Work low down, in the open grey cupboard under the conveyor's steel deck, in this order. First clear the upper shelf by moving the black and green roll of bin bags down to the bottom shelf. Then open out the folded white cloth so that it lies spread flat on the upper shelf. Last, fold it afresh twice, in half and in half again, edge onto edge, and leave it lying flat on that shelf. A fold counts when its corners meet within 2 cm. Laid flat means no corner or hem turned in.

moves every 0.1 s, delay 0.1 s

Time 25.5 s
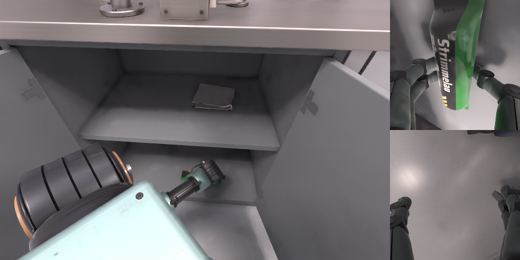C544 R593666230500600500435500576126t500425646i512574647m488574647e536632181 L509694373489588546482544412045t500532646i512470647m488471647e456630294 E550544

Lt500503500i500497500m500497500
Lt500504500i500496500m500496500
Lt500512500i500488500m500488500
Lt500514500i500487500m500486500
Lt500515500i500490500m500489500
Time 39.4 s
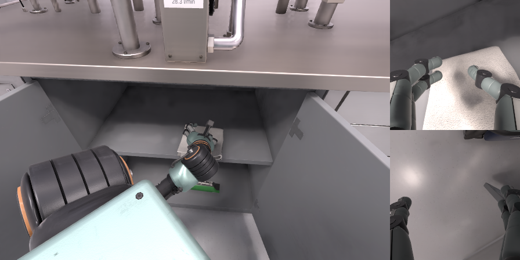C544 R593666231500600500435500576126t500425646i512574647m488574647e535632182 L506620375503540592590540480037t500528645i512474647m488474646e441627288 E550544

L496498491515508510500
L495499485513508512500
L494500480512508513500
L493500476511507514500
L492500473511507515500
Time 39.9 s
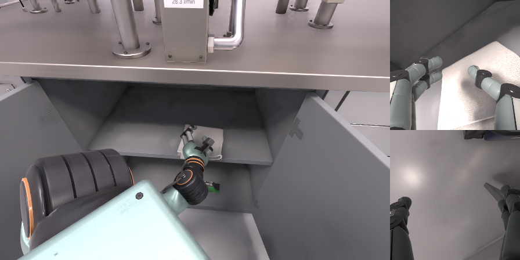C544 R593666231500600500435500576126t500425646i512574647m488574647e535632182 L504619369510518598576562480037t500528645i512474647m488474646e434625270 E550544

L491500473511507514500
L491501472512507514500
L491501473512507515500
L491502476511507515500
L491504480509507515500
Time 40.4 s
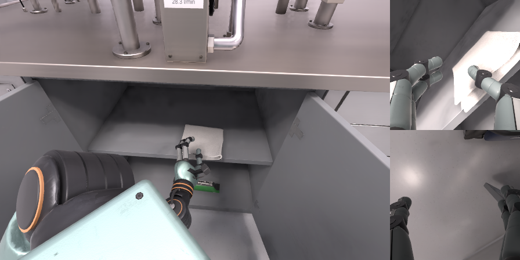C544 R593666231500600500435500576126t500425646i512574647m488574647e535632182 L500619355519503598554583487037t500528645i512474647m488474646e429615247 E550544

L491507484507506516500
L490510490503503517500
L490514496501501519500
L489516500499500520500
L489518502499500520500
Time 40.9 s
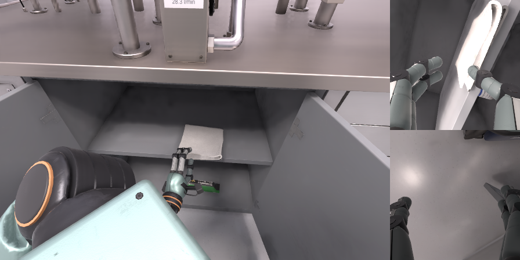C544 R593666231500600500435500576126t500425646i512574647m488574647e536632182 L495624349526503597525596491037t500528645i512474647m488474646e420607243 E550544

L490518502499500519500
L491517502498500518500
L494510501498500511500
hold
L500500500500500501500
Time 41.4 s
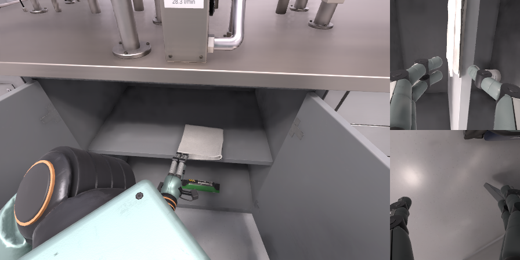C544 R593666231500600500435500576126t500425646i512574647m488574647e536632182 L491632350524512596497599488037t500528645i512474647m488474646e414605249 E550544

L500499500
hold
L500499501t500496500i500504500m500504500
L503501506i500505500m500505500
L505502512t500496500i500505500
L507503515t500496500i500505500m500505500
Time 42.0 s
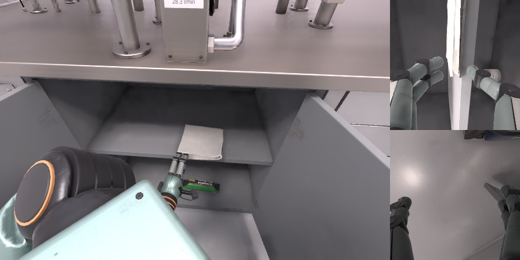C544 R593666231500600500435500576126t500425646i512574647m488574647e536632182 L491632351524512596497599488032t500525645i512476647m488476646e414605251 E550544

L506502515t500496500i500505500m500505500
L504501509t500496500i500505500
L501500503t500496500i500505500m500505500
Lt500496500i500505500m500505500
L500499500t500496500i500505500m500505500
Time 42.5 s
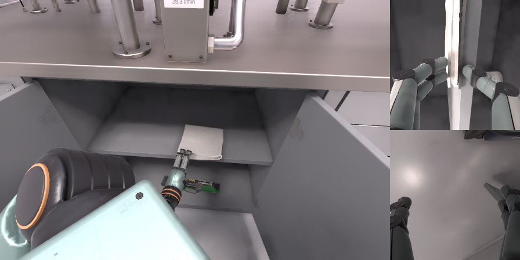C544 R593666231500600500435500576126t500425646i512574647m488574647e536632182 L493634356524512596497599488020t500519645i512483647m488482646e414609259 E550544

Lt500496500i500505500m500505500
Lt500496500i500505500m500505500
Lt500496500i500505500m500505500
Lt500496500i500506500m500505500
Lt500495500i500506500m500505500
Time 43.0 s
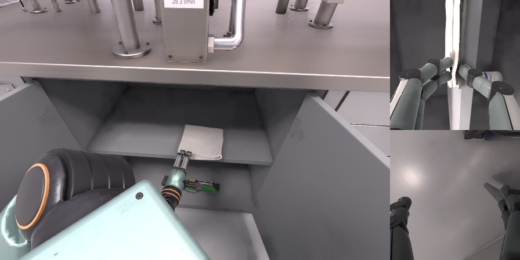C544 R593666231500600500435500576126t500425646i512574647m488574647e536632182 L493634356524512596497599488008t500514645i512490647m488489647e414609259 E550544

Lt500495500i500506500m500506500
Lt500494499i500507499m500506499
Lt500493499i500508499m500507499
Lt500497498i500504498m500503498
Lt500488495i500511495m500510496
Lt500479490i500518491m500517492
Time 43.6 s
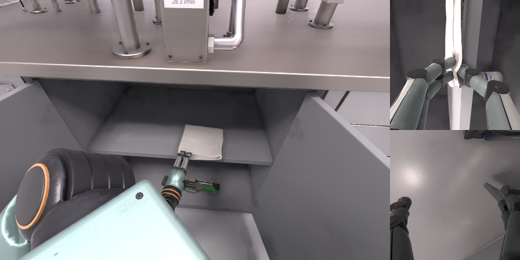C544 R593666231500600500435500576126t500425646i512574647m488574647e536632182 L493633356524512596497599488002t500512647i512494648m488493648e414609259 E550544

Lt500473485i500522488m500522489
Lt500474486
hold
L500500500i500521489
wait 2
L500489501
L499478503500499499500
L499473511501494498500
L498474519503488496500
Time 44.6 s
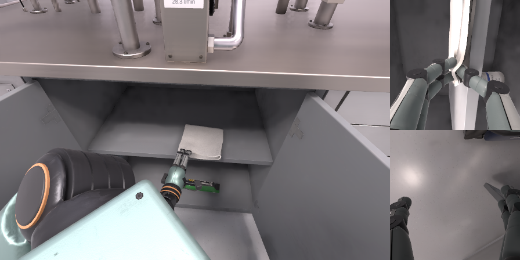C544 R593666231500600500435500576126t500425646i512574647m488574647e536632182 L493629357524512596498599488000t500510646i512495648m488495647e412608261 E550544

L498474526503485495500
L498476525503486496500
L499484516502491497500
L499493506
L499499500500499500500
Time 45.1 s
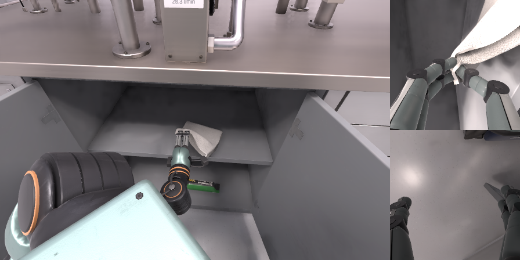C544 R593666230500600500435500576126t500425646i512574647m488574647e535632182 L492618368504507600506600492000t500510646i512495648m488494647e420617271 E550544

hold
L500499500
hold
hold
hold
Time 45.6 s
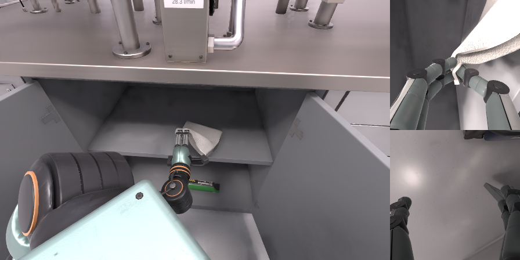C544 R593666231500600500435500576126t500425646i512574647m488574647e536632182 L492618368503507600506600492000t500510646i512495648m488495647e421617271 E550544

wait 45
L501504492495499501500
L502508484489497502500
L503510480485496503500
L503510481485497503500
L503511481486498503500
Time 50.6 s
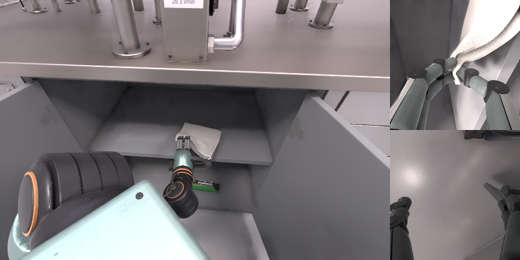C544 R593666231500600500435500576126t500425646i512574647m488574647e535632182 L492621362498523597504597477000t500511646i512496647m488495647e429620261 E550544

L503510483487497502500
L502507489492498501500
hold
Lm500519490
hold
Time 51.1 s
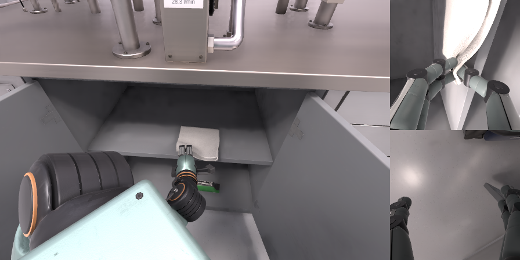C544 R593666231500600500435500576126t500425646i512574647m488574647e535632182 L493626356495537593502593463000t500511646i512496647m488495647e441621247 E550544

hold
hold
L499506499504505500500
L499513499508510500500
L499518499511513500500
L499518499510513499500
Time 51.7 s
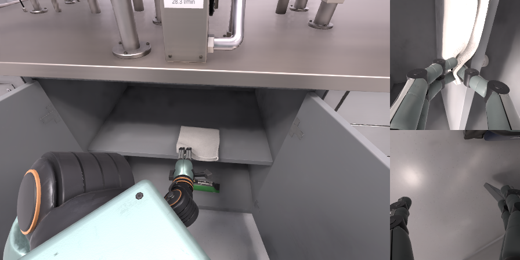C544 R593666231500600500435500576126t500425646i512574647m488574647e536632182 L493630356506528596499596472000t500511646i512496647m488495647e429616249 E550544

L500512498506509500500
L500504499
hold
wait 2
Lt500479488i500516491m500515492
Lt500493495i500502496m500501497
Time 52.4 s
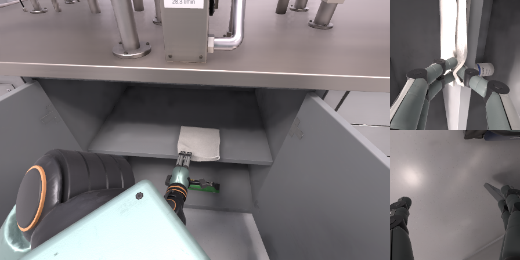C544 R593666231500600500435500576126t500425646i512574647m488574647e536632182 L493633356513523597497597478000t500511646i512496647m488495647e422613252 E550544

Lt500506499i500489499m500489500
Lt500510500i500486500m500486500
Lt500511500i500485500m500486500
Lt500507500i500492500m500492500
Lt500502500i500497500m500497500
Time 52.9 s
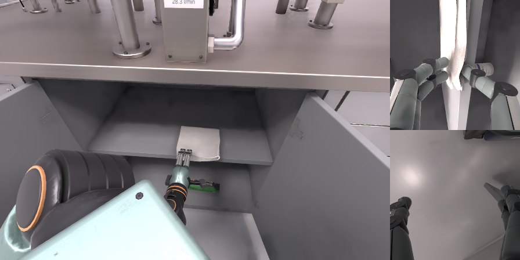C544 R593666231500600500435500576126t500425646i512574647m488574647e536632182 L493633356513523596497597477022t500520645i512482646m488481646e423613252 E550544

Lm500501500
Lt500499500i500501500m500501500
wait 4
L499500498t500495500i500505500m500504500
L498500496
L498500496m500505500
Lt500495500i500505500m500505500
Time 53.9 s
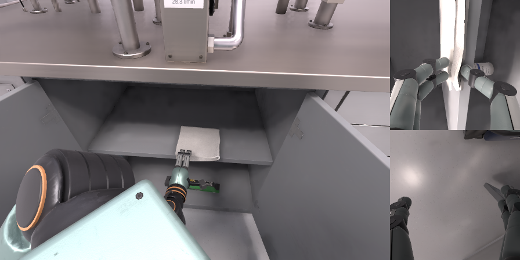C544 R593666231500600500435500576126t500425646i512574647m488574647e536632182 L493633355513523597497597477015t500516645i512485647m488484646e423612250 E550544

Lt500495500i500505500m500505500
Lt500495500i500505500m500505500
Lt500495500i500505500m500505500
Lt500495500i500505500m500505500
Lt500494500i500506500m500506500
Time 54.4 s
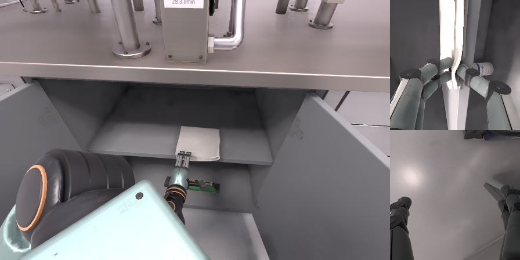C544 R593666231500600500435500576126t500425646i512574647m488574647e536632182 L493633354513523596497597477005t500511646i512490647m488489647e423612250 E550544

Lt500494499i500506499m500506499
Lt500497499i500507499m500507499
Li500508499m500508499
Li500508499m500508499
Lt500491496i500506497m500506497
Lt500481491i500513493m500512493
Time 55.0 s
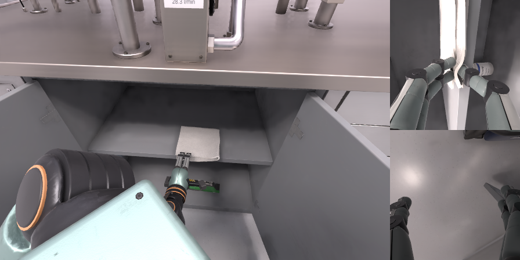C544 R593666231500600500435500576126t500425646i512574647m488574647e536632182 L493633354513523597497597478001t500513647i512494649m488494649e423612250 E550544

Lt500472486i500519490m500518490
Lt500471485i500521489m500520489
L500495500
L500488500t500473485
L500483502500499499500
L499482505500498498500
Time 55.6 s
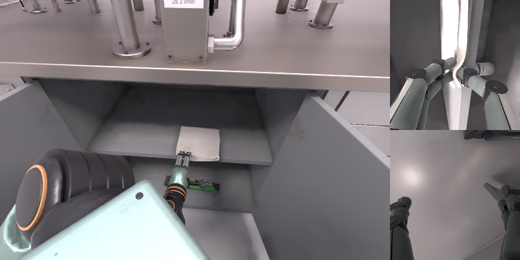C544 R593666231500600500435500576126t500425646i512574647m488574647e536632182 L493631354513523596497597477000t500509647i512494648m488494647e422612250 E550544

L499482509499497498500
L499483512499496498500
L499487510499496498500
L499494505
hold
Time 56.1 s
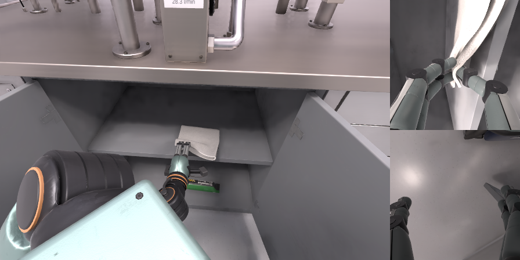C544 R593666231500600500435500576126t500425646i512574647m488574647e536632182 L492623359509524597501597476000t500509647i512495648m488494647e420615260 E550544

L500499500
hold
R500498500
R500495500e500495500 L500500500e501496498
R500490500e500490500 Le502491496
R500486500e500485500 Le503486494
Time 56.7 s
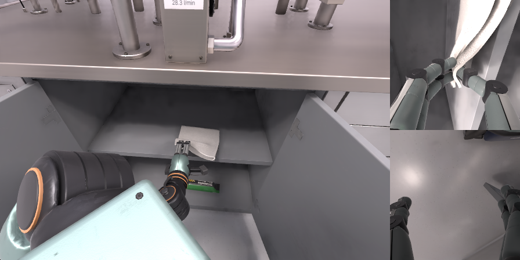C544 R593666231500600500435500576126t500425646i512574647m488574647e536632182 L492624359508524597501597476000t500509647i512495648m488494647e421615260 E550544

R500483500e500483500 Le504483493
R500482500e500481500 Le504482494
R500481500e500480500 Le504481495
R500482500e499482500 Le504483496
R500484500e500484500 Le503485497
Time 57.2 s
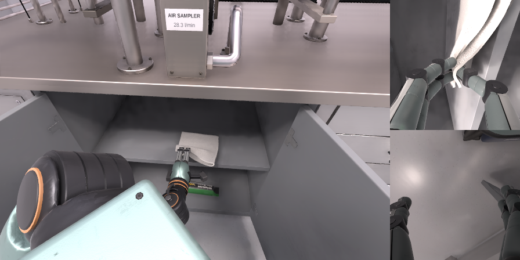C544 R593666231500600500435500576126t500425646i512574647m488574647e536633182 L492633359508524597502597476000t500509647i512495648m488494647e423616257 E550544

R499487499e500487499 L500499500e502488498
R500491499e500491499 L500498500e502492499
hold
R500498500
hold
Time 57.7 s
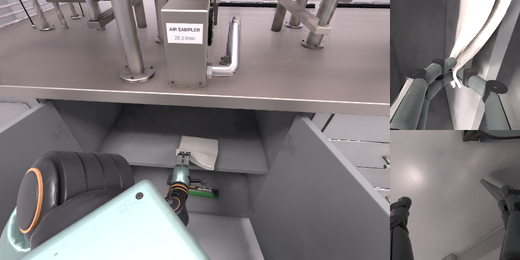C544 R593666231500600500435500576126t500425646i512574647m488574647e536632182 L492638359508524597502597476000t500509647i512495648m488494647e424616256 E550544

hold
hold
L500504497493498501500
L500510494485497502500
L501512493482497502500
L502512494481497502500i500520489
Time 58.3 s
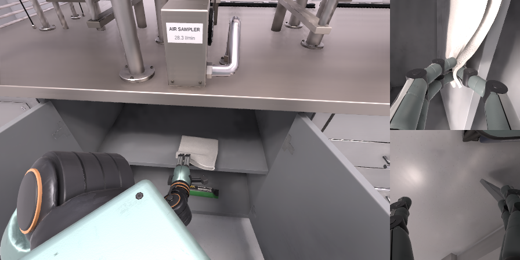C544 R593666231500600500435500576126t500425646i512574647m488574647e535632182 L492641357505540592501592460000t500509647i512495647m488494647e425617257 E550544

L502512494481496502500
L502511494482497502500
L501507495489498502500
L500503498495499501500
hold
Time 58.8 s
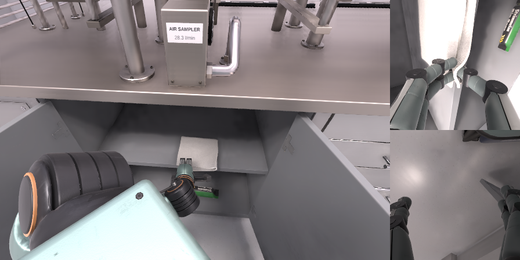C544 R593666230500600500435500576126t500425646i512574647m488574647e536632182 L493647355499560580500580440000t500509647i512495647m488494647e428620264 E550544

hold
Lt500474485i500519490m500519490
Lt500483490i500510494m500511494
Lt500501496i500494498m500494498
Lt500514499i500483500m500483500
Lt500517499i500481500m500481500
Lt500516501i500482501m500483501
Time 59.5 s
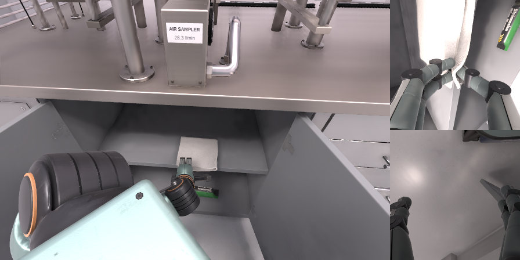C544 R593666231500600500435500576126t500425646i512574647m488574647e536632182 L493647355499560580500580440005t500512644i512490646m488489646e428621265 E550544

Lt500507500i500492500m500493500
Lt500501500i500498500m500499500
hold
hold
Li500501500
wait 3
L499500502
L497500503
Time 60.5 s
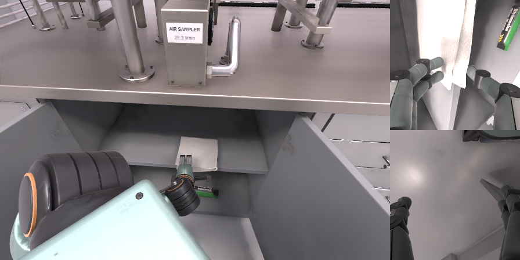C544 R593666230500600500435500576126t500425646i512574647m488574647e536632182 L493647355499560580500580440033t500526645i512476647m488476646e428621265 E550544

L497498503
L498494502
L500490502
L500488502
L500488502
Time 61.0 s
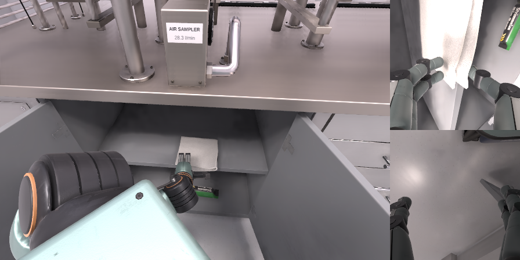C544 R593666230500600500435500576126t500425646i512574647m488574647e536632182 L492645356499560580500580440033t500526645i512476647m488476646e425620270 E550544

L500488502
hold
hold
L500499500
hold
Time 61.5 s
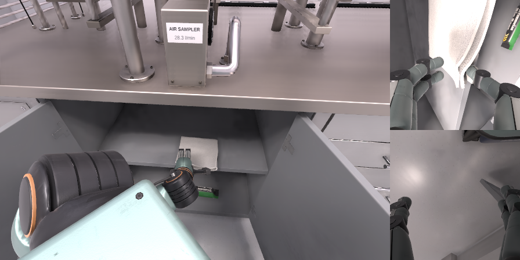C544 R593666230500600500435500576126t500425646i512574647m488574647e536632182 L492641357499561580500580439033t500526645i512476647m488476646e424620274 E550544

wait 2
L499499498
L499498497
L500498496
L500498497
hold
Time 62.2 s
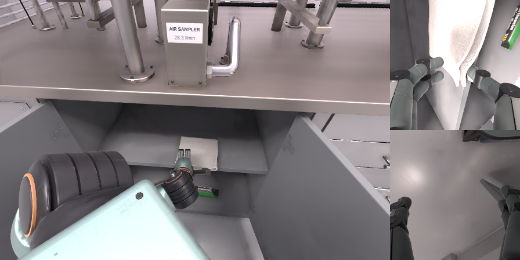C544 R593666230500600500435500576126t500425646i512574647m488574647e536632182 L492641356499560580500580440033t500526645i512476647m488476646e424620272 E550544

hold
hold
L500500499t500496500i500505500m500505500
L500502499
L500502500t500496500i500505500
L500501500t500496500i500505500m500505500
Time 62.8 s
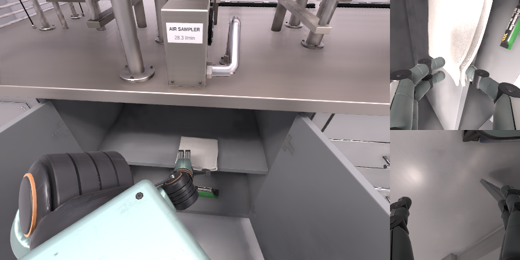C544 R593666231500600500435500576126t500425646i512574647m488574647e536632182 L492641356499561580500580439027t500523645i512479647m488479646e425620271 E550544

L500501500t500496500i500505500m500505500
L500502498t500496500i500505500
L500502498t500496500i500505500m500505500
L500502498t500496500i500505500m500505500
L500502498t500496500i500505500m500505500
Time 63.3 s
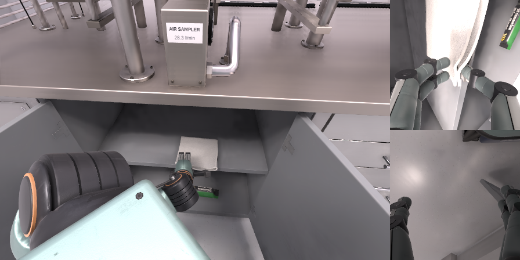C544 R593666231500600500435500576126t500425646i512574647m488574647e536632182 L492642355499560580500580440015t500517645i512486647m488485646e425620269 E550544

L500501497t500496500i500505500m500505500
L500501498t500496500i500505500m500505500
L500501499t500496500i500505500m500505500
Lt500496500i500505500m500505500
Lt500496500i500505500m500505500
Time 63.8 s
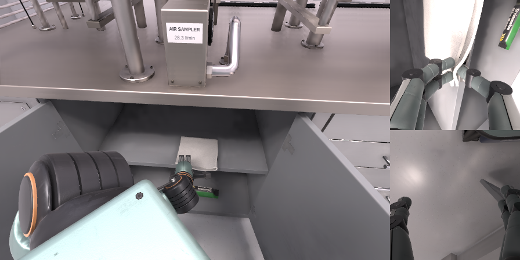C544 R593666230500600500435500576126t500425646i512574647m488574647e536632182 L492643354499561580500580439001t500511645i512493647m488493647e426620267 E550544

Lt500495500i500506500m500506500
Li500506499m500506499
Lt500497499i500504499m500503499
Lt500488494i500511495m500510495
L500498501501500500500t500479489i500517491m500517491
L500491507506500499500t500474485i500522488m500521489
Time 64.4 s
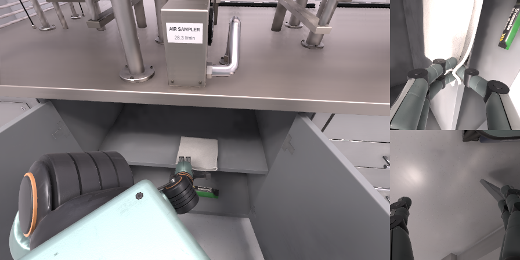C544 R593666230500600500435500576126t500425646i512574647m488574647e536632182 L492643354499560580500580440000t500510646i512496648m488496647e426620267 E550544

L500484514511500498500
L499480517513500498500
L499481516512500498500t500475486i500520489
L500487511508500499500
hold
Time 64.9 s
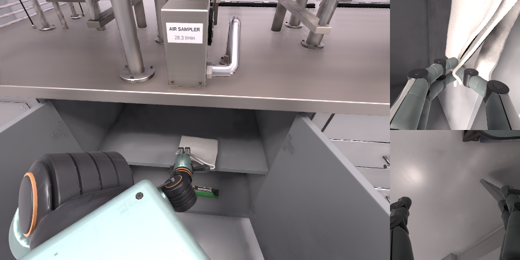C544 R593666230500600500435500576126t500425646i512574647m488574647e536632182 L492635362501545589503589455000t500510646i512497647m488497647e423619271 E550544

hold
hold
L498492512503498499500
L497484525506496498500
L497479532507495497500
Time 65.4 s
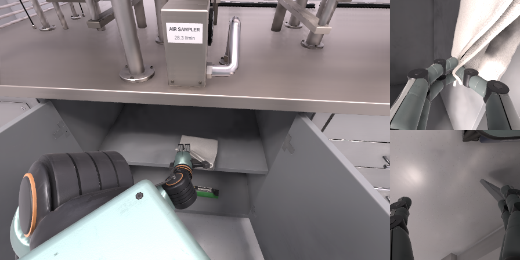C544 R593666231500600500435500576126t500425646i512574647m488574647e536632182 L492632367499540591505591460000t500510646i512497647m488497647e421618280 E550544

L497479531507495498500
L497480530508495498500
L497481531508495498500
L498483532507494497500
L500486532506495497500
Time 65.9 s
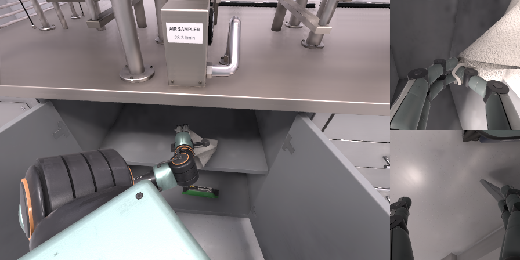C544 R593666230500600500435500576126t500425646i512574647m488574647e536632182 L490623382493529595511595471000t500509646i512497647m488497647e420614298 E550544

L501491532502498496500
L503495533498500494500
L504498534495501492500
L505502534494502492500
L506503536494502492500
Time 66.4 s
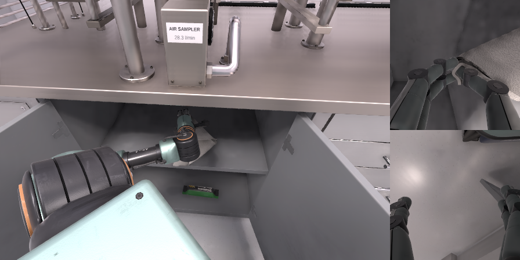C544 R593666230500600500435500576126t500425646i512574647m488574647e536632181 L491620400494531595522593471000t500509646i512497647m488497647e420605317 E550544

L506505536494502492500
L506506535494503492500
L506505532494503492500
L504502520
L502500507
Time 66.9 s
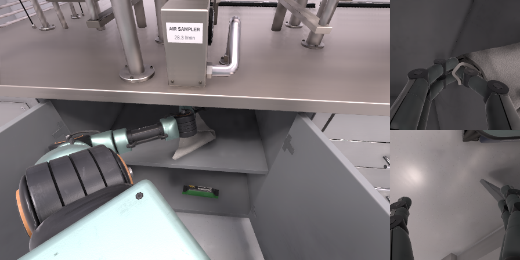C544 R593666230500600500435500576126t500425646i512574647m488574647e536632181 L495624417502541591533586460000t500509646i512497647m488497647e422597329 E550544

hold
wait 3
L500498499
L500497499
hold
hold
